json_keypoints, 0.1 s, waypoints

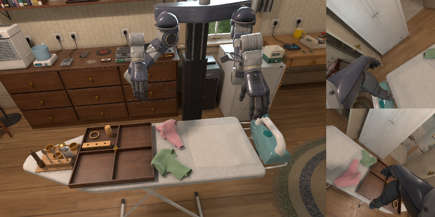R 390 -354 1118, 0 0 -100, 100 0 0, 94, tips 15 -8 124, 21 101 125, 4 102 125, -12 102 122, -28 101 104. L 615 43 1157, 0 0 -100, -100 0 0, 94, tips 15 8 124, 21 -101 125, 4 -102 125, -12 -102 122, -28 -101 104. Base. Camera 1173 -302 1649, -77 3 -64, 8 100 -5
{"right": {"points": [390.5, -354.1, 1238.3, 332.8, -354.2, 1118.5, 447.2, -354.1, 1118.0], "thumb": [15.1, -7.9, 124.0], "index": [21.0, 100.7, 125.4], "middle": [4.0, 102.2, 125.3], "ring": [-12.5, 102.4, 121.8], "little": [-28.1, 101.3, 103.9]}, "left": {"points": [615.2, 43.1, 1277.4, 557.6, 43.6, 1157.5, 672.0, 43.3, 1157.2], "thumb": [15.2, 7.9, 124.0], "index": [21.0, -100.7, 125.4], "middle": [4.1, -102.2, 125.3], "ring": [-12.5, -102.0, 121.7], "little": [-28.1, -101.3, 103.9]}, "base": [0.0, 0.0, 0.000]}

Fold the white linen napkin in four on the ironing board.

{"right": {"points": [407.2, -331.9, 1239.2, 359.7, -331.8, 1119.3, 454.2, -331.8, 1119.2], "thumb": [15.1, 4.1, 124.4], "index": [21.0, 88.8, 125.7], "middle": [4.0, 90.1, 125.3], "ring": [-12.5, 90.4, 121.7], "little": [-27.7, 94.4, 107.6]}, "left": {"points": [624.4, 49.9, 1261.3, 577.0, 50.1, 1141.4, 671.5, 50.1, 1141.2], "thumb": [15.1, -4.1, 124.4], "index": [21.0, -88.8, 125.7], "middle": [4.1, -90.1, 125.3], "ring": [-12.5, -90.2, 121.7], "little": [-27.7, -94.4, 107.6]}, "base": [0.0, 0.7, 0.000]}
